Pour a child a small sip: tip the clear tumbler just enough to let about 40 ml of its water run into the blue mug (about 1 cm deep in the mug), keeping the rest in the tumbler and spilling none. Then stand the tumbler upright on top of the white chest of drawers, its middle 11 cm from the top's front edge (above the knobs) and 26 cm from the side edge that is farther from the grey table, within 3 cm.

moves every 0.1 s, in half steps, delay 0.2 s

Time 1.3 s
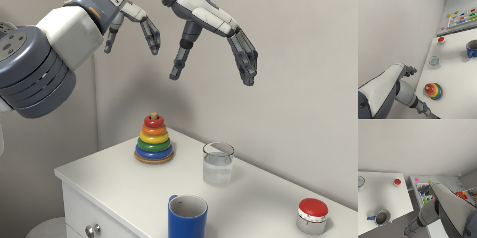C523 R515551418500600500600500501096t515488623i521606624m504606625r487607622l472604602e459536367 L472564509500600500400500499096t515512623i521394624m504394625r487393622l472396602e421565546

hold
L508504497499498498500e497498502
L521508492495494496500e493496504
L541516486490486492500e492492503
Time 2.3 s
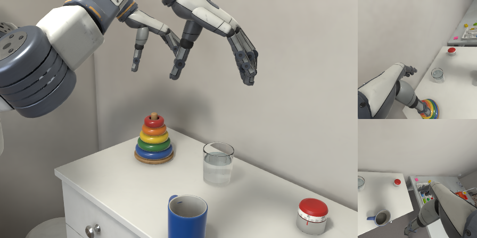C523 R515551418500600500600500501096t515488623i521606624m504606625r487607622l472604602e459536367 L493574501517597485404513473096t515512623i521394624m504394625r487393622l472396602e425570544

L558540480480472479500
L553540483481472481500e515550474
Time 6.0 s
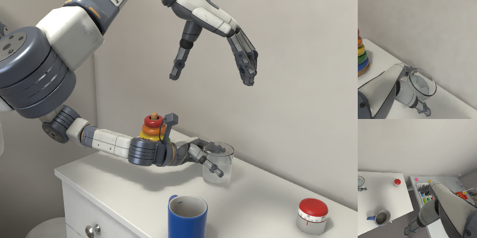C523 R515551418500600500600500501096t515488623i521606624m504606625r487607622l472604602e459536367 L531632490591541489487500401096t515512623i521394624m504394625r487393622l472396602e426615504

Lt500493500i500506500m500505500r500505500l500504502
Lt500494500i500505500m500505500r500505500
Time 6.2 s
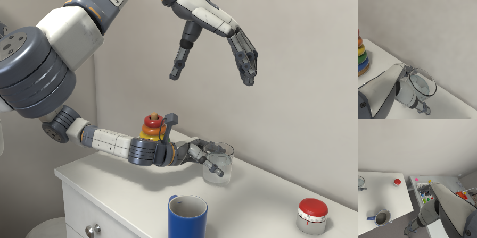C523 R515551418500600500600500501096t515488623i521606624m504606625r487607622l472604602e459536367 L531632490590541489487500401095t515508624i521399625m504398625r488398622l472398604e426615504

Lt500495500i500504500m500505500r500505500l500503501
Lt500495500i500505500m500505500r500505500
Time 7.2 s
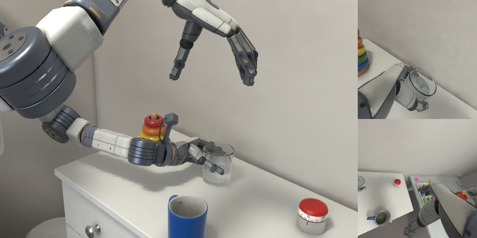C523 R515551418500600500600500501096t515488623i521606624m504606625r487607622l472604602e459536367 L531632490590541489487500401071t515500624i521413625m504413625r488413622l473418610e426615504

Lt501478500i500510500m500503500r500502500
Lt501466498i500516499m500506499r500503500
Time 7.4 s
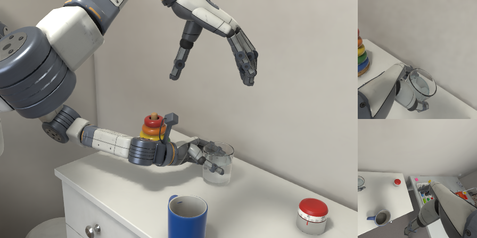C523 R515551418500600500600500501096t515488623i521606624m504606625r487607622l472604602e459536367 L531632490590541489487500401072t515500624i521413625m504415625r488415622l473420609e426615504

L500498500t501466497i500517499m500509499r500505500
L499488498t501466496i499518498m500511498l500501500
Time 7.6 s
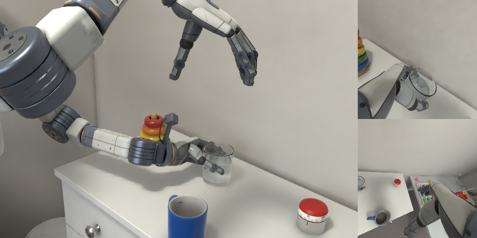C523 R515551418500600500600500501096t515488623i521606624m504606625r487607622l472604602e459536367 L531632490590541489487500401068t515497624i521414626m504414626r488414622l473417610e426615504

L498476497500504500500t502467496
L495454489499512498500
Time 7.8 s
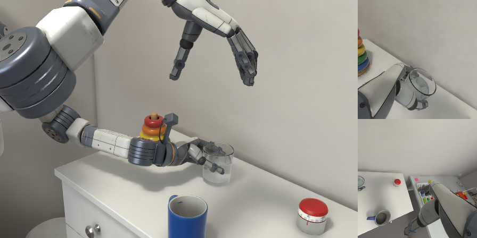C523 R515551418500600500600500501096t515488623i521606624m504606625r487607622l472604602e459536367 L531632490590541489487500401066t515495625i521414626m504414626r487413622l473417610e426615504

L493440481499520498500e497486533
L492440472500528500500e498482539
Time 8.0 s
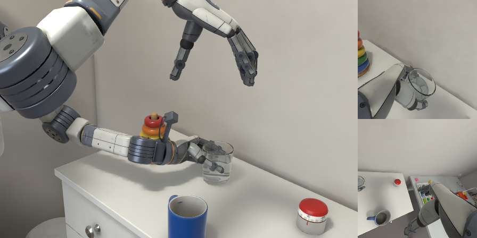C523 R515551418500600500600500501096t515488623i521606624m504606625r487607622l472604602e459536367 L531630490590541488486500401066t514495624i520414625m504414625r487413622l473418610e426615505

L490450466500532500500e496482538
L491458463500534500500e496484535
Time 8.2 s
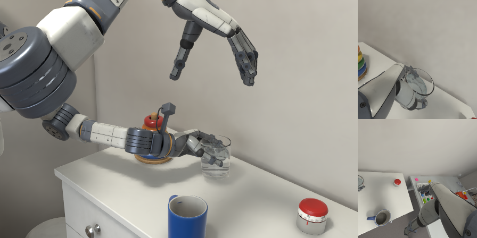C523 R515551418500600500600500501096t515488623i521606624m504606625r487607622l472604602e459536367 L530624487589541481479500402063t515493624i520415625m504414625r487413622l472418609e426613508

L491464463501534502500e498482534
L490466461504534502500e502478534
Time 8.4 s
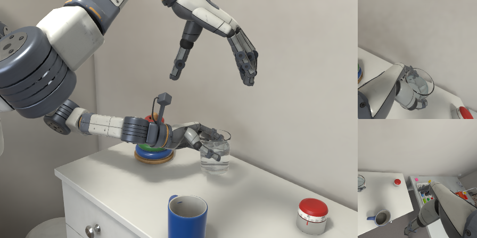C523 R515551418500600500600500501096t515488623i521606624m504606625r487607622l472604602e459536367 L529619483586541471468500405063t515493624i520415625m504414625r487413622l472418609e425611512

L490470461506534501500e506476532
L490472461508532502500e506474529
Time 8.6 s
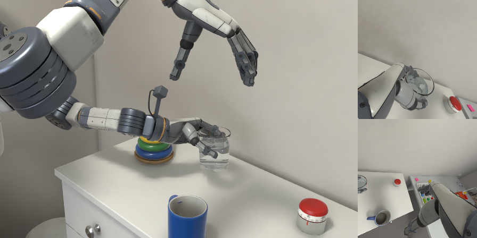C523 R515551418500600500600500501096t515488623i521606624m504606625r487607622l472604602e459536367 L527614478580542458453500412063t515493624i520415625m504414625r487413622l472418609e425608518

L490476461509532504500t502467495i500519498m501512498r501504500
L487476461511532503500
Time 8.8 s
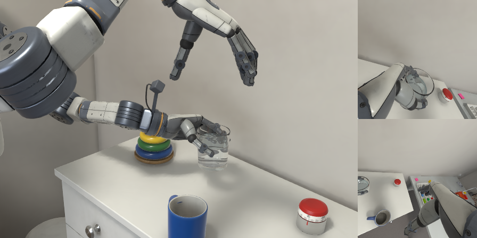C523 R515551418500600500600500501096t515488623i521606624m504606625r487607622l472604602e459536367 L526612474576543451445502417063t515493624i520416625m504414625r487413622l472418609e425607519

L488478462511532503500
L490476461513532501500
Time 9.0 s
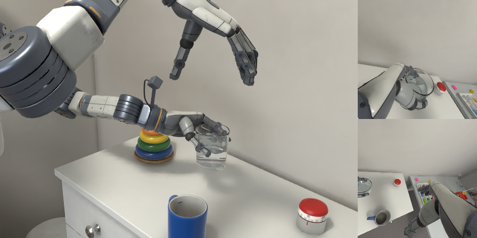C523 R515551418500600500600500501096t515488623i521606624m504606625r487607622l472604602e459536367 L525609470569546444435504424063t515493624i520416625m504414625r487413622l472418609e427604522

L490476461513530501500
L487478461514530500500
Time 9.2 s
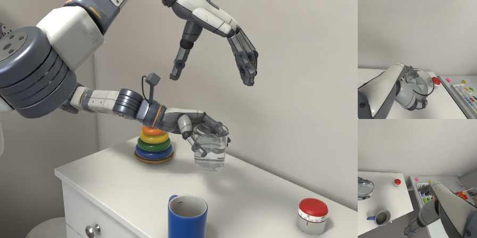C523 R515551418500600500600500501096t515488623i521606624m504606625r487607622l472604602e459536367 L523607465561549438426506432063t515493624i520416625m504414625r488413622l472417609e428601524

L487476456516530499500
L486478452515530498500e526470507
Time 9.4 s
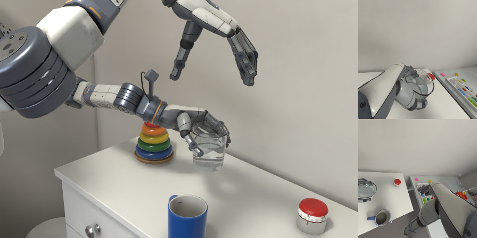C523 R515551418500600500600500501096t515488623i521606624m504606625r487607622l472604602e459536367 L522605460552553433418510444063t515493624i520416625m504414625r488413622l472417609e431597526

L484482449515530498500
L483486447515530498500
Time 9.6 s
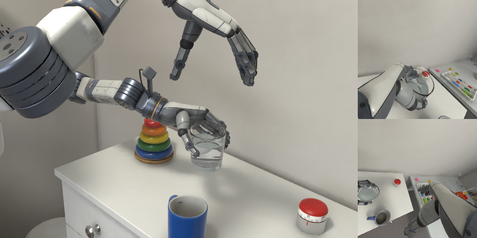C523 R515551418500600500600500501096t515488623i521606624m504606625r487607622l472604602e459536367 L520603456546556431413512452063t515493624i520416625m504414625r488413622l472417609e432596526

L484484441514528496500
L486490440512522497500
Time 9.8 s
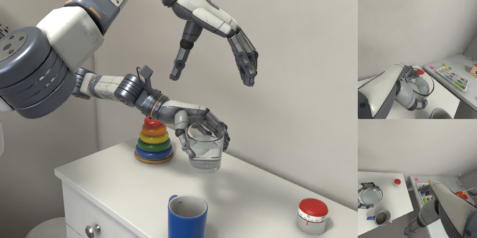C523 R515551418500600500600500501096t515488623i521606624m504606625r487607622l472604602e459536367 L518602450539560430409516463063t515493624i520416625m504414625r488413622l472417609e435593527

L485496443510516496500
L489500460
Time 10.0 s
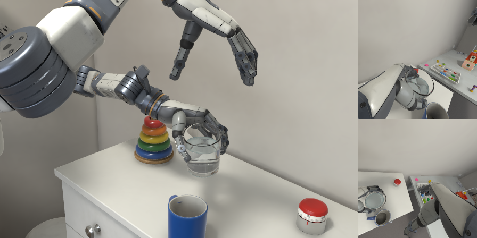C523 R515551418500600500600500501096t515488623i521606624m504606625r487607622l472604602e459536367 L516600442531564429405519476063t515493624i520416625m504414625r488413622l472417609e440591524

L491500475502502499500
L494500490
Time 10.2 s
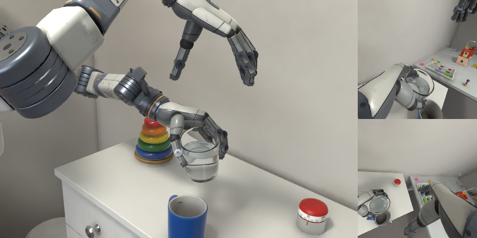C523 R515551418500600500600500501096t515488623i521606624m504606625r487607622l472604602e459536367 L514600436528565430404521481063t515493624i520416625m504414625r488413622l472417609e442592521

hold
hold
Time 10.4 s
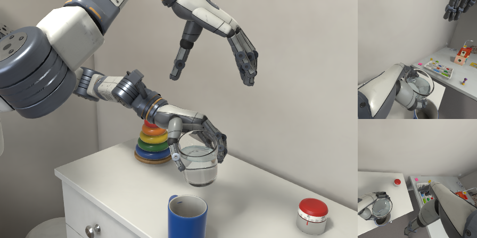C523 R515551418500600500600500501096t515488623i521606624m504606625r487607622l472604602e459536367 L514601434528566430404521482063t515493624i520416625m504414625r488413622l472417609e442593520

hold
hold
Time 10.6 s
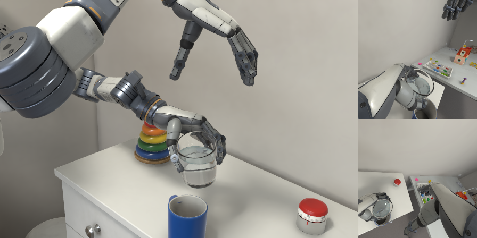C523 R515551418500600500600500501096t515488623i521606624m504606625r487607622l472604602e459536367 L513601434528566430404521482063t515493624i520416625m504414625r488413622l472417609e442593520

hold
hold
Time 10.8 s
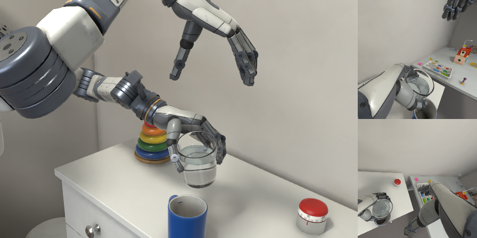C523 R515551418500600500600500501096t515488623i521606624m504606625r487607622l472604602e459536367 L513601434528566430404521482063t515493624i520416625m504414625r488413622l472417609e442593520

hold
hold
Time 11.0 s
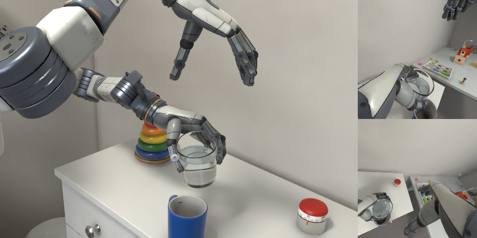C523 R515551418500600500600500501096t515488623i521606624m504606625r487607622l472604602e459536367 L513601434528566430404521482063t515493624i520416625m504414625r488413622l472417609e442593520

hold
hold
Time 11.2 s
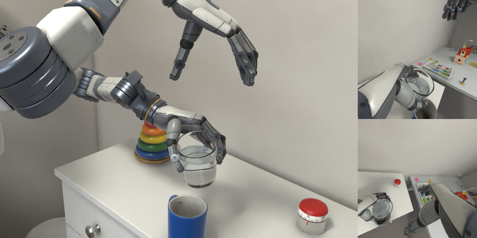C523 R515551418500600500600500501096t515488623i521606624m504606625r487607622l472604602e459536367 L513601434528566430404521482063t515493624i520416625m504414625r488413622l472417609e442593520

L499500498504502500500
L497510495516502499500
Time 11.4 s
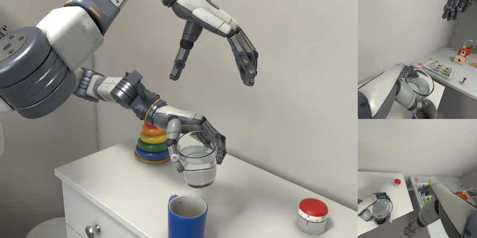C523 R515551418500600500600500501096t515488623i521606624m504606625r487607622l472604602e459536367 L513601434528566430404521482063t515493624i520416625m504414625r488413622l472417609e442593520

L496518490528502496500e520488487
L497512492536500489500e523486483
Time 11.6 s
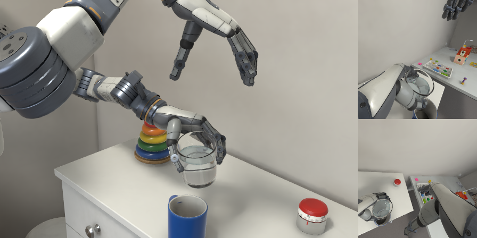C523 R515551418500600500600500501096t515488623i521606624m504606625r487607622l472604602e459536367 L513601434528566430404522482063t515493624i520416625m504414625r488413622l472417609e442592520

L498502497536500487500e522486482
L498506497536500487500e519490481
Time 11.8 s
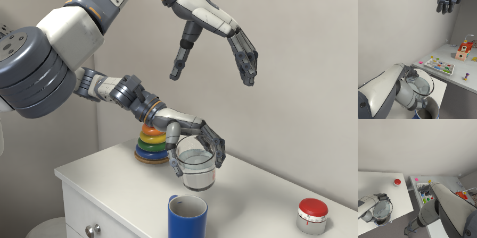C523 R515551418500600500600500501096t515488623i521606624m504606625r487607622l472604602e459536367 L513604433529574440404526486063t515493624i521416625m504414625r488413622l472417609e445591518

L499520498536500487500e514496482
L499528503535500485500e511500484
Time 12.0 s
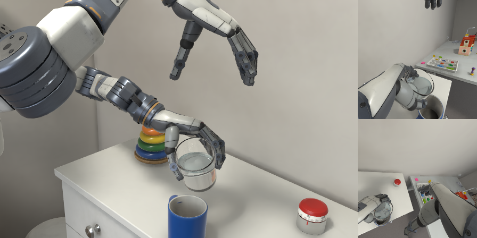C523 R515551418500600500600500501096t515488623i521606624m504606625r487607622l472604602e459536367 L513604433533580450406532490063t515493624i521416625m504414625r488413622l472417609e447590516

L501528509537500484500
L503520512536500487500
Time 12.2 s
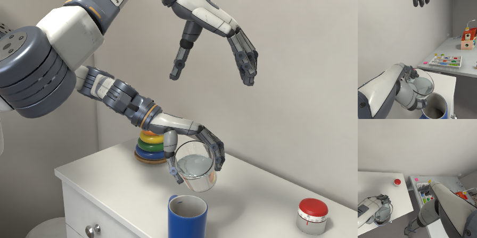C523 R515551418500600500600500501096t515488623i521606624m504606625r487607622l472604602e459536367 L513607433536584459407537494063t515493624i521416625m504414625r488413622l472417609e448590515

L501512513535500488500
L500506507521500492500
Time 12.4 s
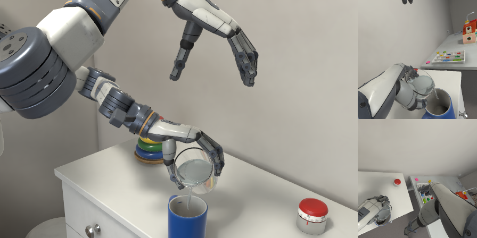C523 R515551418500600500600500501096t515488623i521606624m504606625r487607622l472604602e459536367 L514611435543586473410544500063t515493624i521416625m504414625r488413622l472418609e449590513

L499498498
L497488492487500506500
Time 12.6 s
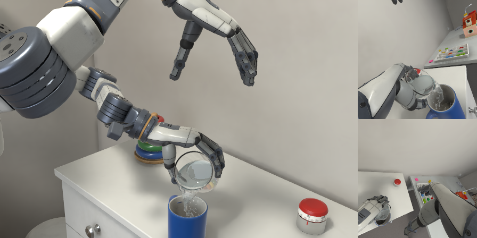C523 R515551418500600500600500501096t515488623i521606624m504606625r487607622l472604602e459536367 L514612437546587483412548506063t515493624i521416625m504414625r488413622l472418609e450590512

L495478489472500513500
L494470490465500515500
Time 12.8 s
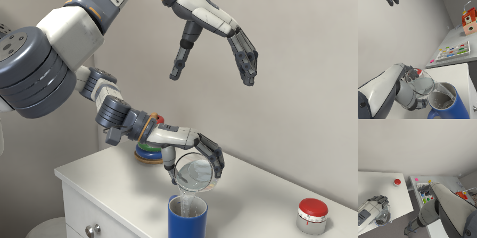C523 R515551418500600500600500501096t515488623i521606624m504606625r487607622l472604602e459536367 L514612436546587483412548506063t516493624i521416625m504415625r488413622l472418609e450590512

L494466490462500514500e495496515
L496470493464500513500e493496516
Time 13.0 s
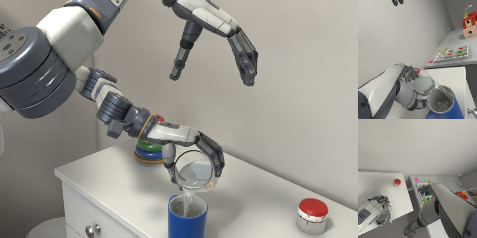C523 R515551418500600500600500501096t515488623i521606624m504606625r487607622l472604602e459536367 L513609435542587472410543500063t516493624i521416625m504415625r488413622l472418609e449590513

L498476497464500513500e489500516
L500488500465500515500
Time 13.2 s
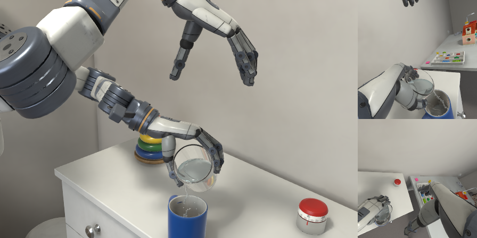C523 R515551418500600500600500501096t515488623i521606624m504606625r487607622l472604602e459536367 L513607433538585463408539495063t516493624i521416625m504415625r488413622l472418609e449590514

L502496503465500515500
L503500508465500515500
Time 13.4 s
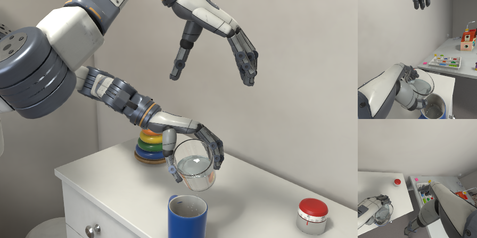C523 R515551418500600500600500501096t515488623i521606624m504606625r487607622l472604602e459536367 L512604432534581452406533491062t515493624i521416625m504414625r488413622l472418609e447590515

L504498514465500512500
L506500517465500512500
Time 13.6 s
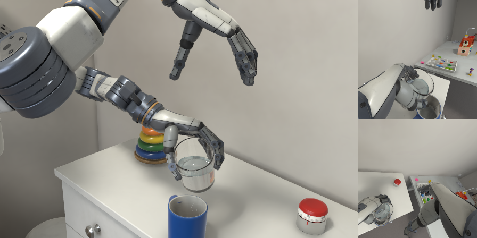C523 R515551418500600500600500501096t515488623i521606624m504606625r487607622l472604602e459536367 L512604432528574438404524486062t515493624i521416625m504414625r488413622l472418609e444592518

L509502518466500514500
L509504518470500512500
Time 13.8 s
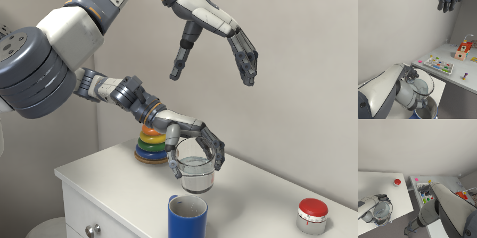C523 R515551418500600500600500501096t515488623i521606624m504606625r487607622l472604602e459536367 L513603434524566429403518483062t515493624i521416625m504414625r488413622l472418609e441593521

L507504515478500509500
L504504510485500507500
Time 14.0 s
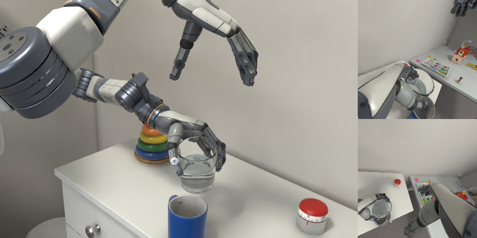C523 R515551418500600500600500501096t515488623i521606624m504606625r487607622l472604602e459536367 L514604435521558421402510481062t515493624i521416625m504414625r488413622l472418609e439594522

L501502506490498504500
L500500504494498501500
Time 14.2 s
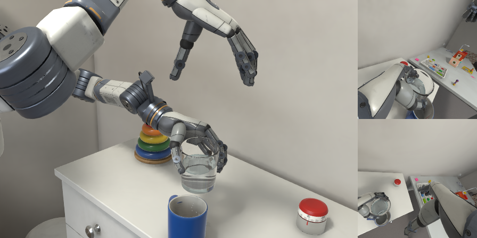C523 R515551418500600500600500501096t515488623i521606624m504606625r487607622l472604602e459536367 L514604436519553418402506481062t515493624i521416625m504414625r488413622l472418609e438594523

L499498503498500501500
hold
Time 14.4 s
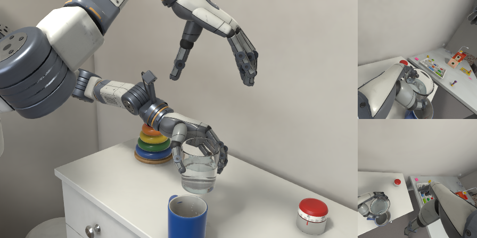C523 R515551418500600500600500501096t515488623i521606624m504606625r487607622l472604602e459536367 L515604437519550415402504480062t515493624i521416625m504414625r488413622l472418609e437595523

hold
hold
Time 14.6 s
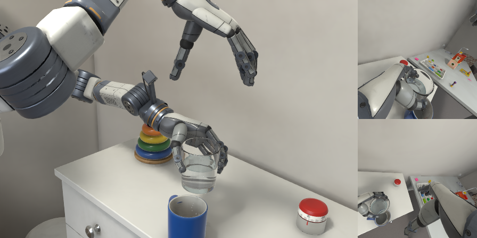C523 R515551418500600500600500501096t515488623i521606624m504606625r487607622l472604602e459536367 L515604437519549415402503480062t515493624i521416625m504414625r488413622l472418609e437594524

L493496507e497490511
L485494517
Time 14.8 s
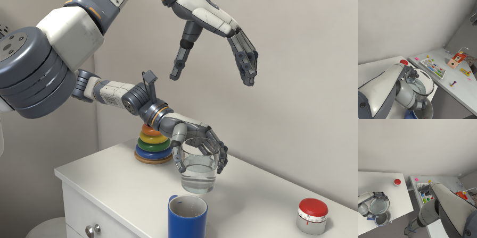C523 R515551418500600500600500501096t515488623i521606624m504606625r487607622l472604602e459536367 L515604437519549415402503480062t515493624i521416625m504414625r488413622l472418609e437594524

L470494535
L454494550500498500500
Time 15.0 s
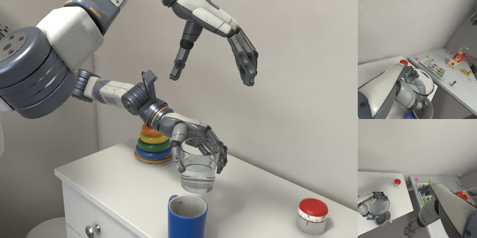C523 R515551418500600500600500501096t515488623i521606624m504606625r487607622l472604602e459536367 L514604437519550415402503480062t515493624i521416625m504414625r488413622l472418609e437594524

L445498563500494500500
L442504569500492500500
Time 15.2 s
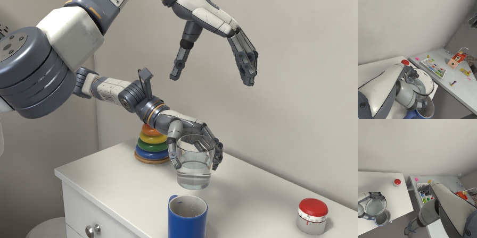C523 R515551418500600500600500501096t515488623i521606624m504606625r487607622l472604602e459536367 L510604442519550415402503480062t515493624i521416625m504414625r488413622l472418609e431592531

L440520573498488501500
L439534569498486501500
